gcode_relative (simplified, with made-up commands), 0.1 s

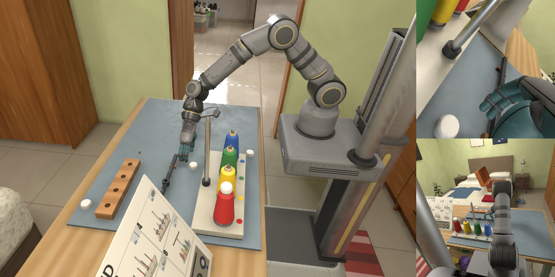R 505 174 63, 1 1 -100, 24 97 1, 44, tips 12 11 104, 18 68 105, 4 67 105. Base. Camera 373 889 662, 7 -80 -59, -99 -11 3

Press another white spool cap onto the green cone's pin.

G91 G1 X-4.6 Y1.0 Z-5.7 A0.0 B0.0 C0.0 S43.9
